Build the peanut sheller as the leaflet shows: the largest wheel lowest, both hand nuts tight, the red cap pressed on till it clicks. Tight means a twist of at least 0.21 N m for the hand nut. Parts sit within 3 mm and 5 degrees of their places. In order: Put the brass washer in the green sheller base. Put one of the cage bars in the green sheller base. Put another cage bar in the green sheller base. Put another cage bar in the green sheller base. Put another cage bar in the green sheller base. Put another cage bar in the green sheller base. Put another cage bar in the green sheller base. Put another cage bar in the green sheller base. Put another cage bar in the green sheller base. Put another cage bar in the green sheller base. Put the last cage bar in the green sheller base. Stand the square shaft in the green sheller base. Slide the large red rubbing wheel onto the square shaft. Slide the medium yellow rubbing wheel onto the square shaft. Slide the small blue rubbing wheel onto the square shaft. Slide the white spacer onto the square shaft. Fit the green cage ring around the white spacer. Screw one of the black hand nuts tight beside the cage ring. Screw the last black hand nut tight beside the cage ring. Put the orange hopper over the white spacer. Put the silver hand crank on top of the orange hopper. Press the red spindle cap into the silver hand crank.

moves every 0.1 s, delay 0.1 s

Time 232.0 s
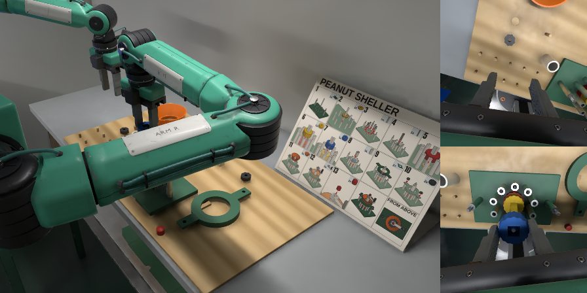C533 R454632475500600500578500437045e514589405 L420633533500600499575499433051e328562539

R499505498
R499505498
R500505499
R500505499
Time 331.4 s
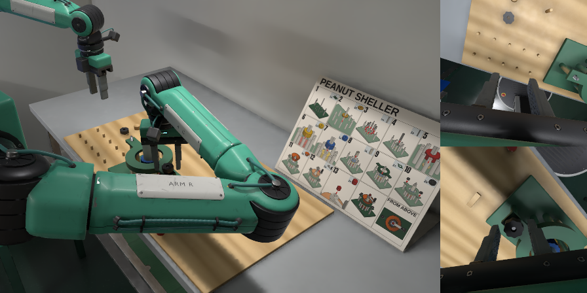C533 R469649456501600500401501489042e520616382 L413631521500600500574500433044e323560539

R500498499500469500500
R500499499500469500500
R500500499500469500500
R499500499500469500500
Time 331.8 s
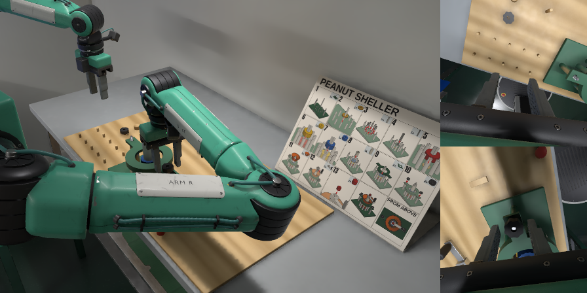C533 R469649456501600500416501445042e520614381 L413631521500600500574500433044e323560539

R499499499500469500500
R499499499500469500500
R499499499500476500500
hold
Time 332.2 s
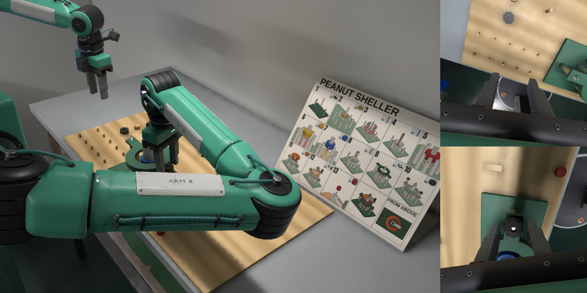C533 R469649456501600500450501413042e520613381 L413631521500600500574500433044e323560539

R500499499500497500500
hold
hold
hold
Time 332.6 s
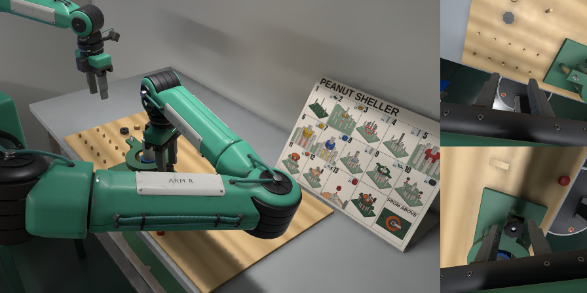C533 R469649456500600500459500409042e520613381 L413631521500600500574500433044e323560539

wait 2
R499499499500500500496
hold
R500499499500500500496
hold
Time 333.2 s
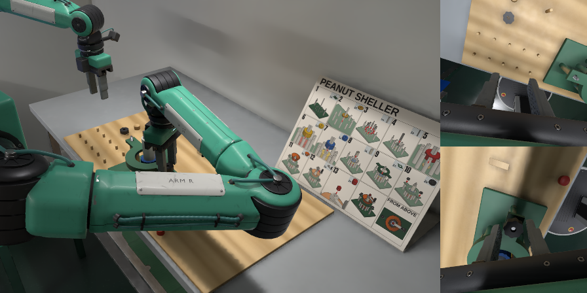C533 R469649456500600500459500409038e520613381 L413631521500600500574500433044e323560539

R500499499501501500496
hold
R499499499500500500496
hold
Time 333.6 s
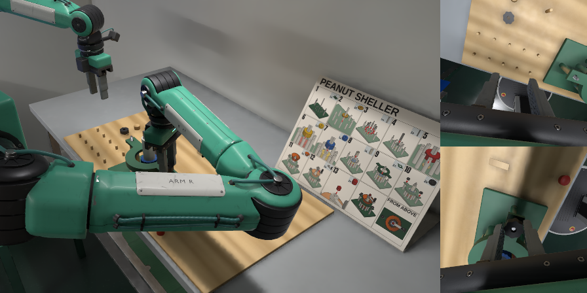C533 R469649456500600501458501409027e520613381 L413631521500600500574500433044e323560539

R499499499500500500496
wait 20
R499499499500509500500
R499499499500524500500
R499500499500536501500
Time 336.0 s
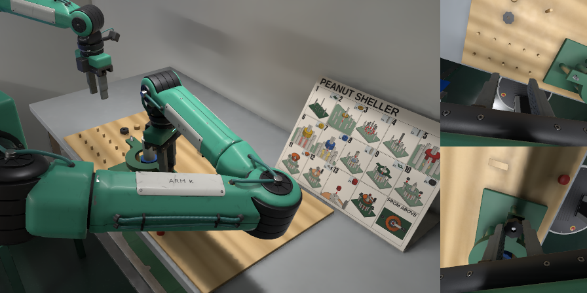C533 R469649456500600501457501410027e520613381 L413631521500600500574500433044e323560539

R499500499500540501500
R499499499500540500500
R499499499500540500500
R499499499500540500500
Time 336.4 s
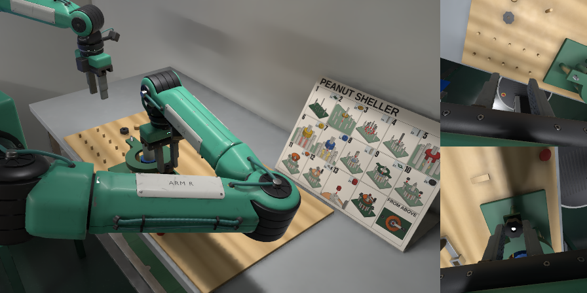C533 R469649456500600501418501443027e520615381 L413631521500600500574500433044e323560539

R499499499500540500500
R500499499500540500500
R500499499500540500500
R500499499500540500500
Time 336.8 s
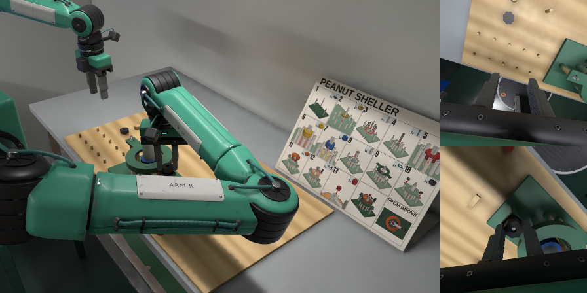C533 R469649456500600500400500499027e519617382 L413631521500600500574500433044e323560539

R500499499500540500500
R500499499500540500500
R500499499500540500500
R500499499500540500500
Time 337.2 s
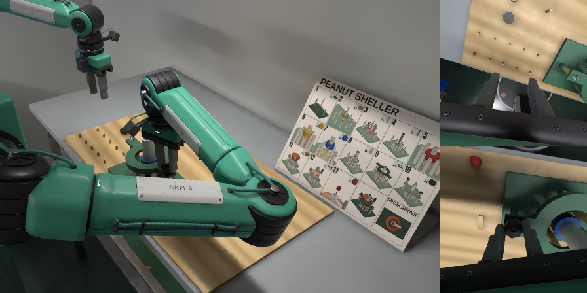C533 R469649456500600500417500555027e519619382 L413631521500600500574500433044e323560539

R500499499500540500500
R499499499500540500500
R499499499500540500500
R500499499500540500500
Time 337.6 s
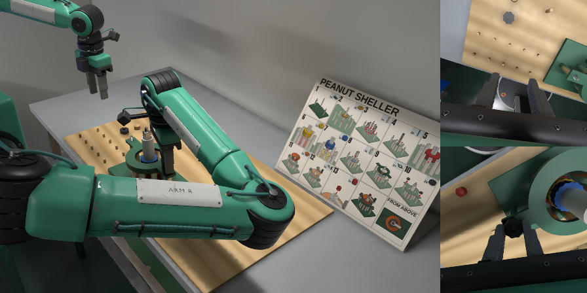C533 R469649456500600500469500595027e518621382 L413631521500600500574500433044e323560539

R500499499500540500500
R500499499500540500500
R499499499500531500500
R499499499500516500500
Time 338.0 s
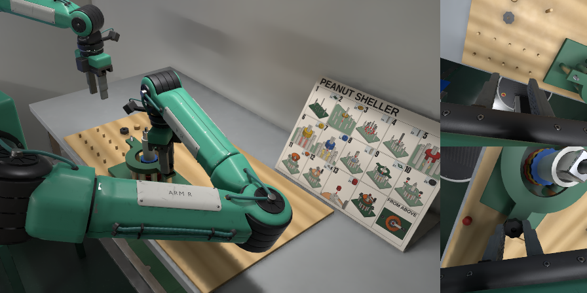C533 R469649456500600500521500598027e517623383 L413631521500600500574500433044e323560539

hold
hold
R499499499500500500515
hold
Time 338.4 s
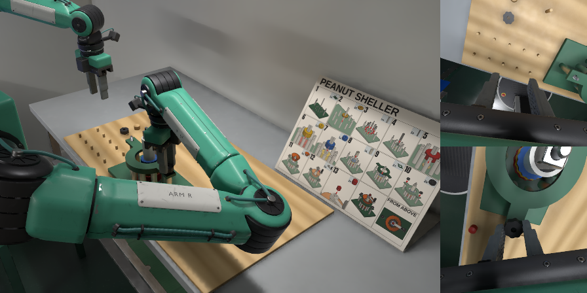C533 R469649456500600500542500591027e517624383 L413631521500600500574500433044e323560539

hold
hold
hold
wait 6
R500499499500493500500
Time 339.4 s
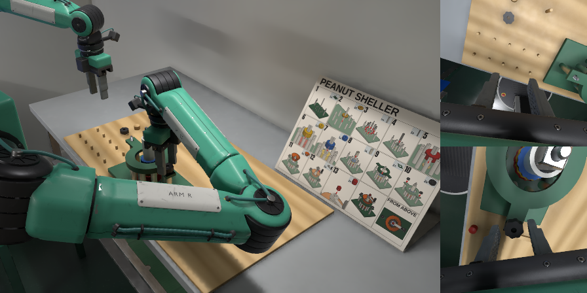C533 R469649456500600500542500591042e517624383 L413631521500600500574500433044e323560539

R500499499500481500500
R500499499500472500500
R500499499500469500500
R500499499500469500500
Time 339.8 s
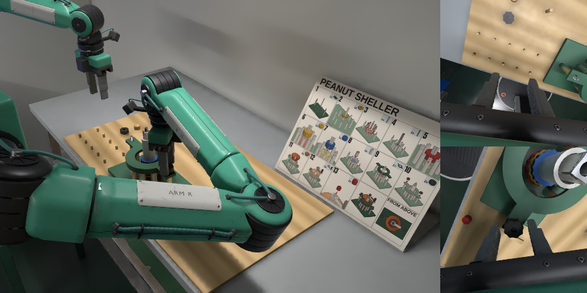C533 R469649456500600500518500598042e517623383 L413631521500600500574500433044e323560539

R500500499501469500500
R500500499501469500500
R500499499500469500500
R499499499500469499500
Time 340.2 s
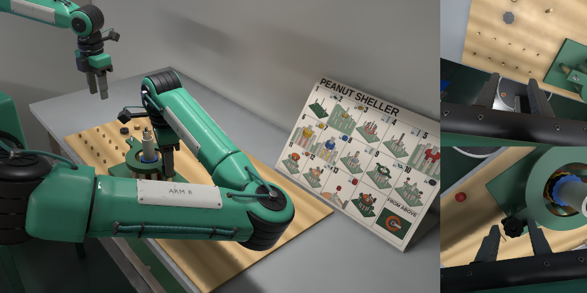C533 R469650456500600500467500594042e518621382 L413631521500600500574500433044e323560539

R499499499500469499500
R499499499500469500500
R500499499500469500500
R500499499500469500500
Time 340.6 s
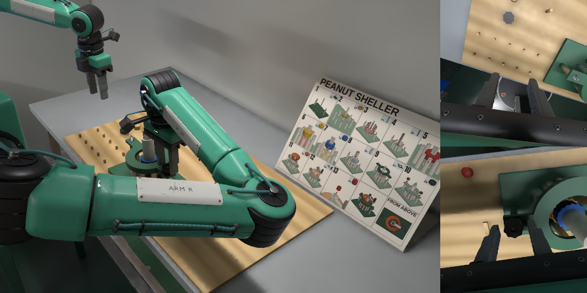C533 R469649456501600500428501569042e518620382 L413631521500600500574500433044e323560539

R500499499500469500500
R499499499500469500500
R499499499500469500500
R500499499500469500500
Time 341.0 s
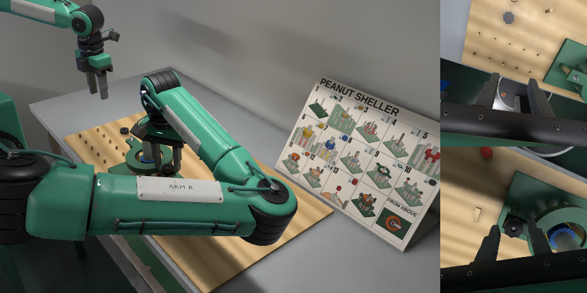C533 R469649456501600500404501529042e519618382 L413631521500600500574500433044e323560539

R500499499500469500500
R500499499500469500500
R499500499500469500500
R499500499500470500500
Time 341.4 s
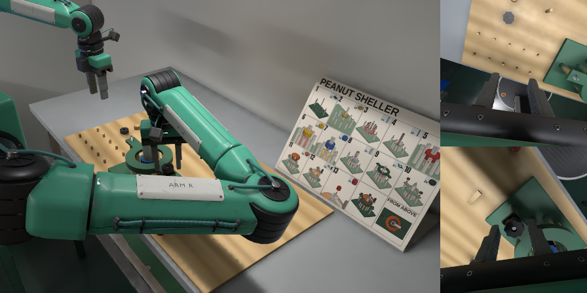C533 R469649456501600500401501489042e519616382 L413631521500600500574500433044e323560539

R499499499500469500500
R500499499500469500500
R500499499500469500500
R500499499500469500500
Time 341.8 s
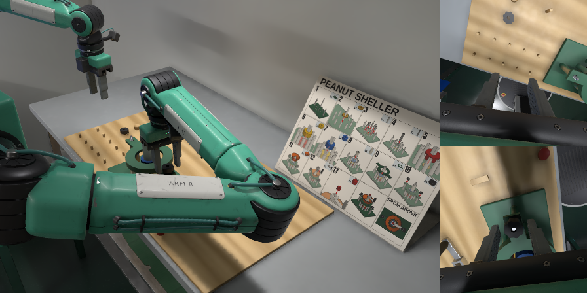C533 R469650456501600500419501441042e520615381 L413631521500600500574500433044e323560539

R499499500500469500500
R499499500500469500500
R499499499500476500500
R499500498500489500500
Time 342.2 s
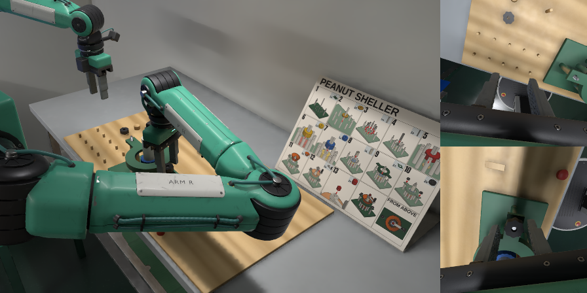C533 R469649456501600500449501414042e520614381 L413631521500600500574500433044e323560539

hold
hold
R500499499500500500500
hold
hold
R499499499
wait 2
R499499499500500500496
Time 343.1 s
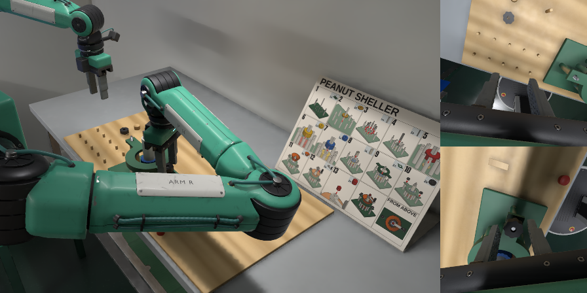C533 R469649456500600500458501409042e520614381 L413631521500600500574500433044e323560539

hold
R500499499501500500496
hold
R500500499500500500496
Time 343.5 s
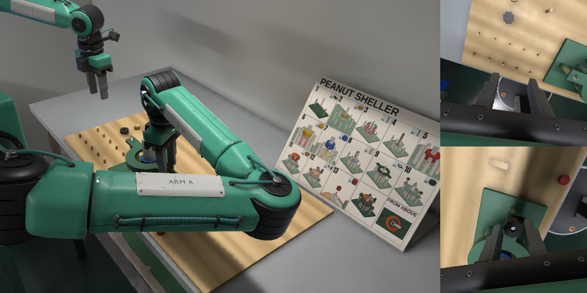C533 R469649456500600501458501409034e520614381 L413631521500600500574500433044e323560539

hold
R499499499500500500496
hold
R499499499500500500496
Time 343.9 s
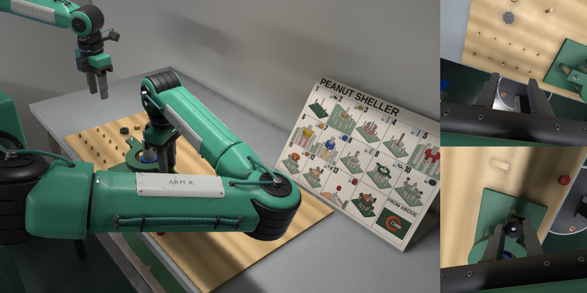C533 R469650456500600501458501409028e520614381 L413631521500600500574500433044e323560539

hold
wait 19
R500499499500509500500
R499499499500525500500
R500499499500536500500
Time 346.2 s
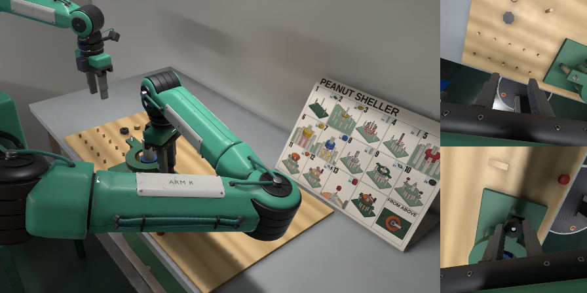C533 R469650456500600501454501411027e520614381 L413631521500600500574500433044e323560539

R500499499500539500500
R500499499500540500500
R500499499500540500500
R500499499501540500500
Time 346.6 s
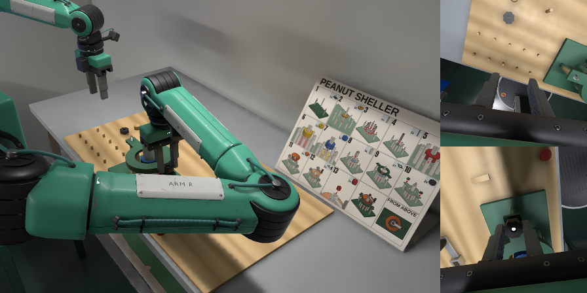C533 R469650456501600500414501449027e520616381 L413631521500600500574500433044e323560539

R500499499501540500500
R500499499500540500500
R499499499500540500500
R499499499500540500500
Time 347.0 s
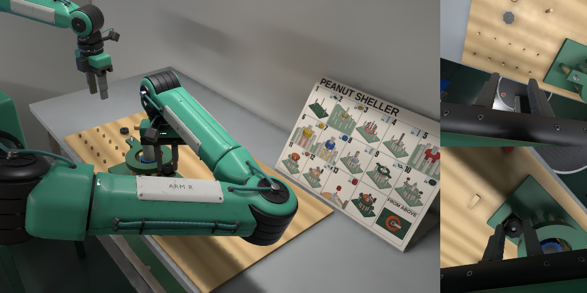C533 R469650456501600500400501507027e519618382 L413631521500600500574500433044e323560539

R499499499500540500500
R499499499501541500500
R500499499501540500500
R500499499500540500500
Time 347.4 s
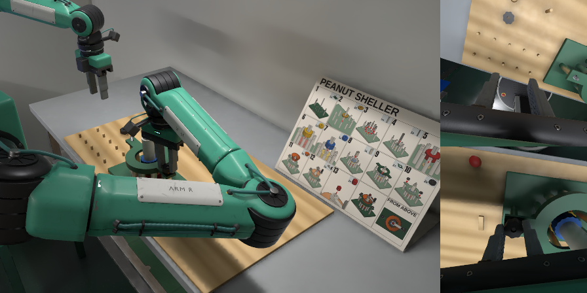C533 R469650456501600500417501556027e518620382 L413631521500600500574500433044e323560539

R500499499500540500500
R500499500500540500500
R499499499500540500500
R499499499500540500500
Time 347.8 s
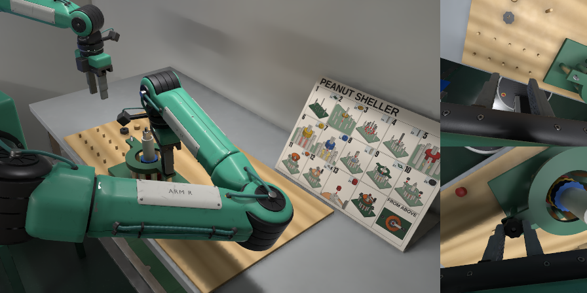C533 R469650456501600500470501595027e518622383 L413631521500600500574500433044e323560539

R499499499501540500500
R500499499501540500500
R500499499500531500500
R500499499500516500500
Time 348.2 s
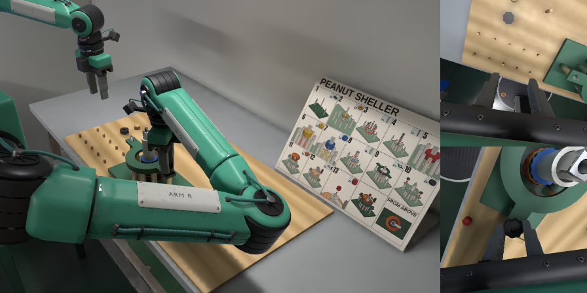C533 R469650456501600500529500596027e517625383 L413631521500600500574500433044e323560539

hold
hold
R500499499500500500515
hold
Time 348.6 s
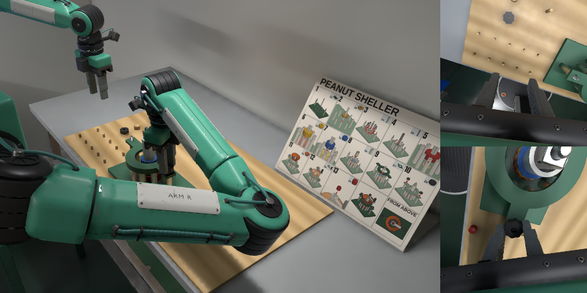C533 R469650456500600500542500591027e516626383 L413631521500600500574500433044e323560539

hold
hold
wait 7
R499499499500493500500
R499499499500481500500
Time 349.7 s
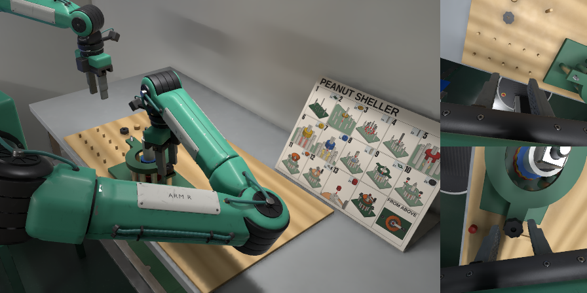C533 R469650456500600499542500591042e516626383 L413631521500600500574500433044e323560539

R499500499500472500500
R500500499500469500500
R500499499500469500500
R500499499500469500500
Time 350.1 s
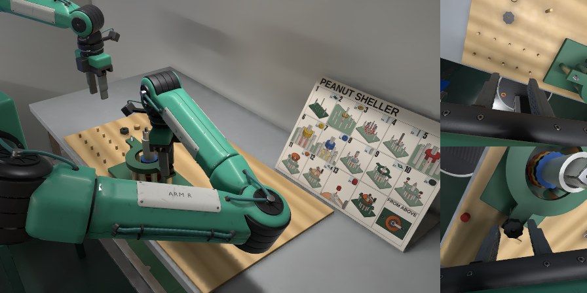C533 R469650456501600499507501600042e517624383 L413631521500600500574500433044e323560539

R500499499500469500500
R500499498501469500500
R499499499501469500500
R499499499500469500500
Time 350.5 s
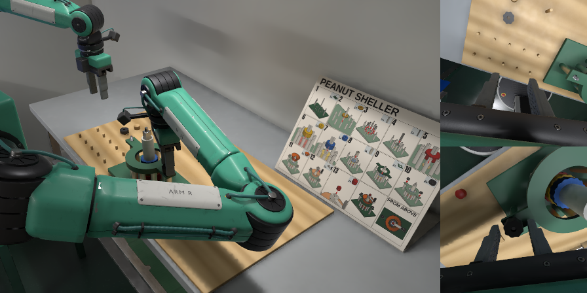C533 R469650456501600500462500592042e518622382 L413631521500600500574500433044e323560539

R499499499500469500500
R500499499500469500500
R500499499500469500500
R500499499500469500500
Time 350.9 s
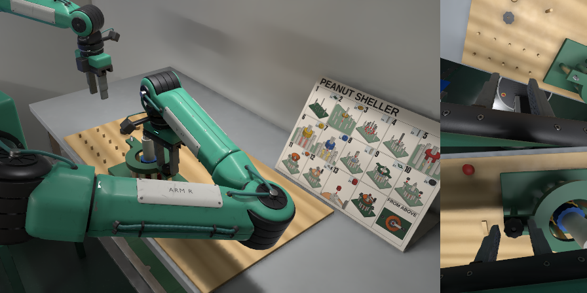C533 R469650456501600500424500565042e518620382 L413631521500600500574500433044e323560539

R499499499500469500500
R499499499501469500500
R499500499501469500500
R500500499500469500500
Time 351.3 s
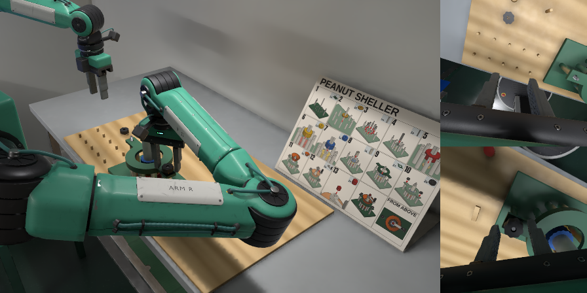C533 R469650456500600501403500524042e519619382 L413631521500600500574500433044e323560539

R500499500500469500500
R499499500500470500500
R499499499500469500500
R499499499500469500500
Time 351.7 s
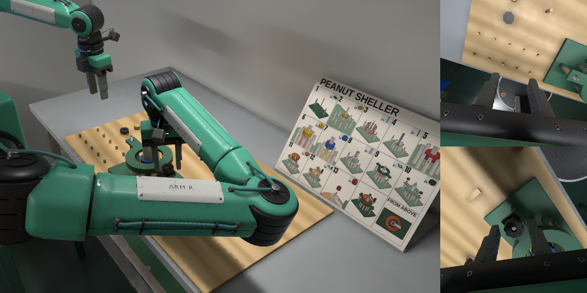C533 R469650456500600501402500478042e519617381 L413631521500600500574500433044e323560539

R499499499500469499500
R499499499500469499500
R499499499500469500500
R500499499500469500500
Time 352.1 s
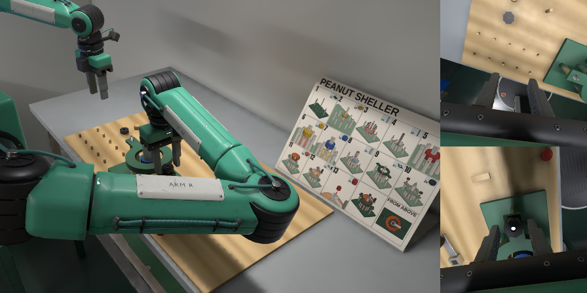C533 R469650456501600501423501437042e520616381 L413631521500600500574500433044e323560539

R500499499500469500500
R500499499500476500500
hold
R500500499500497500500
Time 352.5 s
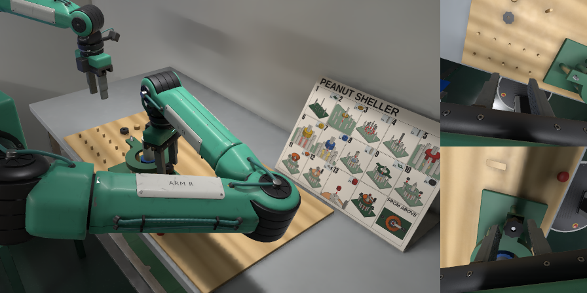C533 R469650456500600501453501412042e520615381 L413631521500600500574500433044e323560539

hold
hold
R499499499
hold
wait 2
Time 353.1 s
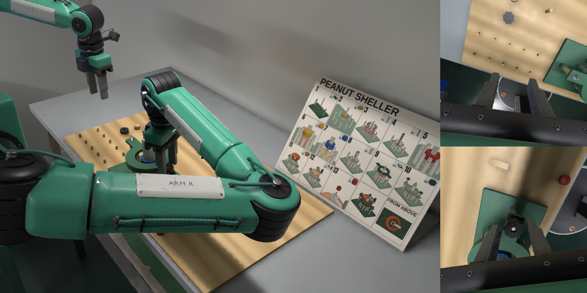C533 R469650456500600501458501409042e520615381 L413631521500600500574500433044e323560539

R499499499500500500496
hold
R500499499501500500496
hold
R500499499500501500496
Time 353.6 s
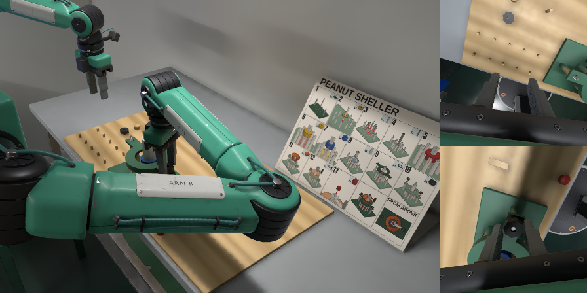C533 R469650456500600501458501409034e520615381 L413631521500600500574500433044e323560539

hold
R499499500500500500496
hold
R499500499500500500496
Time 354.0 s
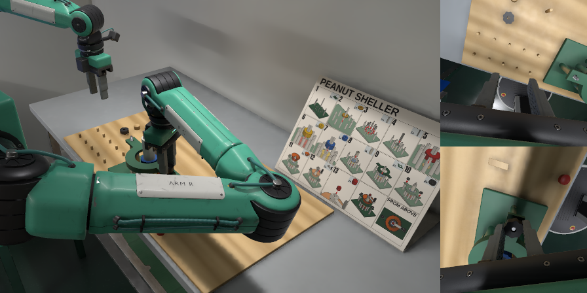C533 R469650456500600501458501409028e520615381 L413631521500600500574500433044e323560539

hold
hold
hold
hold
hold
R500499499
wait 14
R499499499500509500500
R499499499500524500500
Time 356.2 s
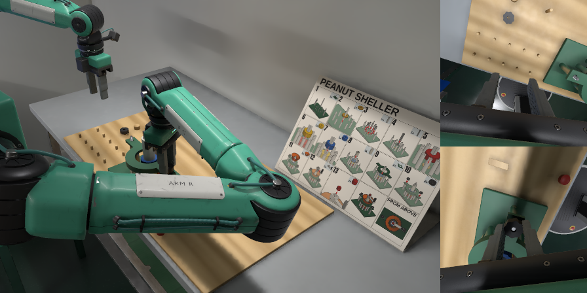C533 R469650456500600501456501410027e520615381 L413631521500600500574500433044e323560539

R499499499500536500500
R499499499500540500500
R499499499501540500500
R499499499501540500500
